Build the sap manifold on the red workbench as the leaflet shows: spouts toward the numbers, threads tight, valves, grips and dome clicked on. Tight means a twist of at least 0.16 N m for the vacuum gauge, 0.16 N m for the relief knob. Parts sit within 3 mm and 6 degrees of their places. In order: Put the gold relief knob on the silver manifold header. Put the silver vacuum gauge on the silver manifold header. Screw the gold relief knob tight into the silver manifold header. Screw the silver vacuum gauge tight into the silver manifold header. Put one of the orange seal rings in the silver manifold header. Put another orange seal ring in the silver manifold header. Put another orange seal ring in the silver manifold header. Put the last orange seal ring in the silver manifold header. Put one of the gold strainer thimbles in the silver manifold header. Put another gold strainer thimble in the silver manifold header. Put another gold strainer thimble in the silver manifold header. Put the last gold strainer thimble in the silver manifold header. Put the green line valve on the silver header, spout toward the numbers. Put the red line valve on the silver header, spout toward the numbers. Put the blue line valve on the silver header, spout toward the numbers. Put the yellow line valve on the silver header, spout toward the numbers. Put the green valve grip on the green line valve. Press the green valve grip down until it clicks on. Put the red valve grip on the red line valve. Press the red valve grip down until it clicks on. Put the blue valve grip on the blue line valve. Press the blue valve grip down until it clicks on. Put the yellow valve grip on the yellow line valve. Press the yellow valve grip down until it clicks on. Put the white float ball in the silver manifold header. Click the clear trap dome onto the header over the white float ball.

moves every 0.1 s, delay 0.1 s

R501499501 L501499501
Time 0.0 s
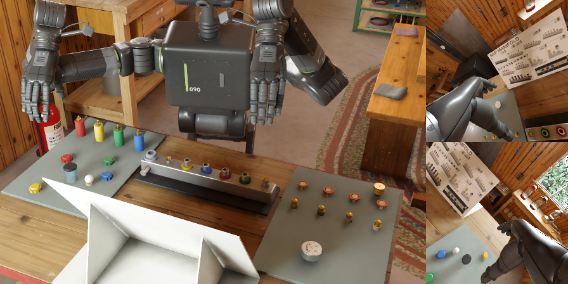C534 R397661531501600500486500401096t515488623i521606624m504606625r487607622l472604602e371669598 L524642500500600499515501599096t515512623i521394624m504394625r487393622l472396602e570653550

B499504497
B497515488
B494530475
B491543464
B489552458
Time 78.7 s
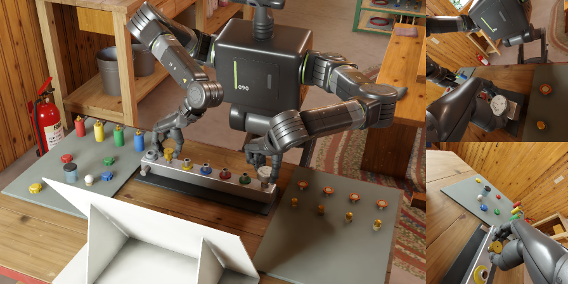C534 R467703540499600500408499538026t515527624i524567625m505569625r490542556l478542551e453630594 L531699513499600501540501408049t515485625i524421626m506421626r490458556l478459551e600660532

Rm501502500r500499506l500499504 L500498502t500502500i500499500m500499500r500501504
Ll500500502
Rr500499505l500500502 Lt500499500r500500502l500500502
Rr500500502
Rr500500502 Lr500500502
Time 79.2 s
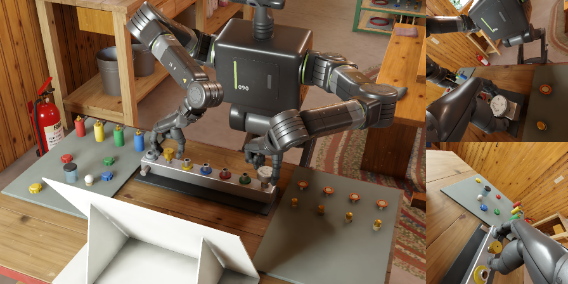C534 R468703541499600500408499538043t515518624i524575625m506576625r490540564l478540557e453630594 L531698513499600501540501408059t515490625i524417626m506417626r490459562l478460556e600660532

R500497502500499500500l501500501 L500497501r500500502l500500502
R499489502500497500500 L500489502500499500500r500500502
R497480503500493500500l500500501 L502481503500496500500l501500501
R493476507499486500500l500499501 L508479506500490500500r500501501
R489478511499480500500 L515483508500484500500
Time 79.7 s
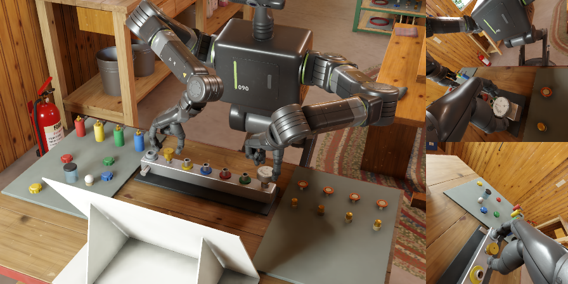C534 R467698541499600500405499532043t515518624i524575625m506575625r490540566l478540559e453628596 L532694513499600501543501410058t515490625i524417626m506417626r490459565l479461559e601658533

R487486514500476500500 L521495511500478500500r500500501e542497511
R485493515500473500500e475492528 L524505513500473500500
R483499516500471500500e471495531 L526511513500472500500
R482500517500471500500e468499534 L527511513500472500500
R481500519500471500500e465504537 L527512514500471500500
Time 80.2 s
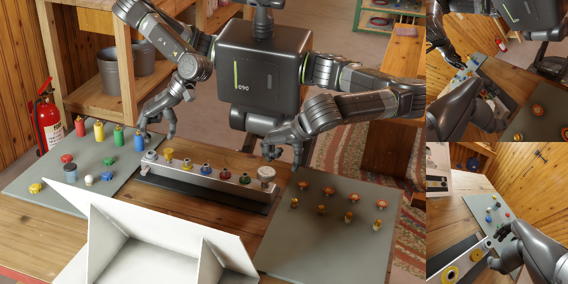C534 R459693548500600499402500483043t515518624i524575625m506575625r490540566l478539559e438623613 L545695519499600500579501439058t515490625i524417626m506417626r490460566l479461559e627658541

R480500519500471500500e465508539 L527513514500471500500
R480500519500471500500e465511542 L524511512500472500500
R481500518500471500500e465518543 L520512510500474500500
R481501518500471500500e462530543 L516518508500481500500
R480501518499471500500e464536545 L513524506500489499500
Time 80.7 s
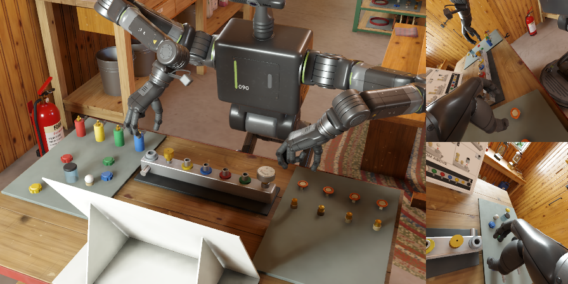C534 R449694557500600499422500437043t515518624i524575625m506575625r490540566l478539559e420631634 L557703524499600500598501479058t515490625i524417626m506417626r490460566l479461559e646663554

R480501518499471500500e470534547 L507522504500495500500
R481500518500471500500 L503517502500498500500
R481500519500471500500 L501511502500499500500
R482500518500471500500 L501507501
R482500518500471500500 L500504501
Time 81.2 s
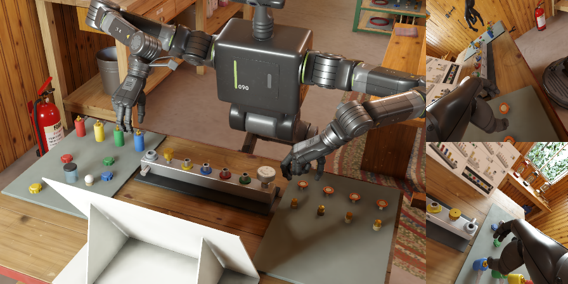C534 R439694565501600499462499407043t515518624i524575625m506575625r490540566l478539559e408648657 L559711525500600500599501484058t515490625i524417626m506417626r490460566l479461559e649666557

R481500518500470500500 L500502501
R481500518500470500500
R481500517500470500500
R482500517500471500500
R483500516500472500500
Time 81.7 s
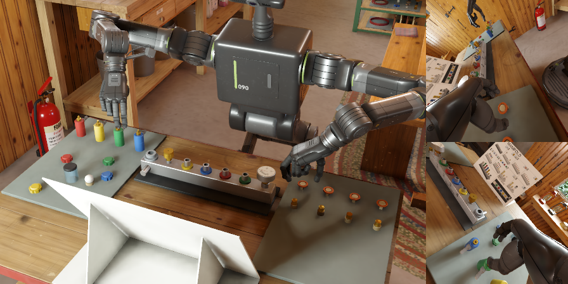C534 R430695573501600499512499401043t515518624i524575625m506575625r490540566l478539559e406662671 L559712525500600500599500484058t515490625i524417626m506417626r490460566l479461559e649667557

R487501513500475501500
R491501509500479501500
R494504506500484500500
R496506505500489500500
R498507503500494500500
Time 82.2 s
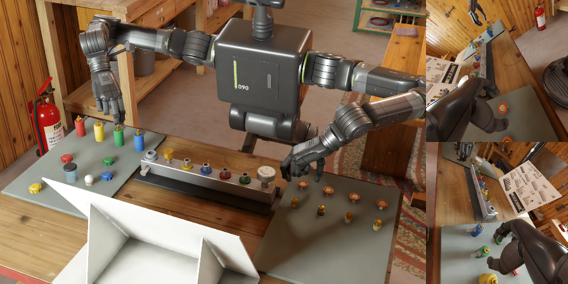C534 R425697577501600499544499410043t515518624i524575625m506575625r490540566l478539559e406666673 L559712525500600500599500484058t515490625i524417626m506417626r490460566l479461559e649667557

R500506502
R500504501
R500502501
hold
hold
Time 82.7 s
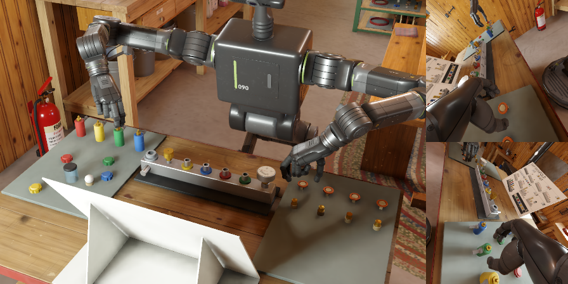C534 R425699578501600500546499411043t515518624i524575625m506575625r490540566l478539559e406666674 L559712525500600500599500484058t515490625i524417626m506417626r490460566l479461559e649667557

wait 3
R500499500
hold
hold
L501500500m500501500
L502505499t500495500i500505500m500505500
L502510499m500505500
L502512499i500504500m500506500
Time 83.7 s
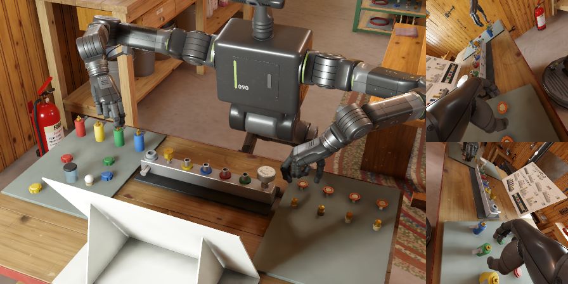C534 R425699578501600500546499411043t515518624i524575625m506575625r490540566l478539559e406666674 L559713525500600500599500484053t515488625i524419626m506420626r490460566l479461559e649667557

L501509500t500496500i500504500
L501505501t500496500
Lt500493499i500504499m500504499r500500499
Lt500499500i500501500m500501500r500500499
Lr500501500
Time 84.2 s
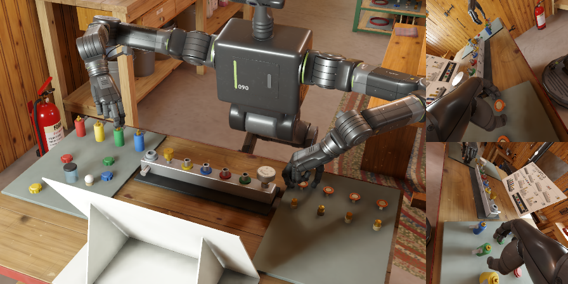C534 R425699578501600500546499411043t515518624i524575625m506575625r490540566l478539559e406666674 L559717525500600500599500484041t515481624i524425625m506426625r490460566l479461559e649668557

L500499500t500502500r500500501
Lt500495500i500505500m500506500
Lt500489500i500511500m500511500
Lt500488500i500513500m500512500
L501499501t500490500i500506500m500506500
Lt500500499m500501499
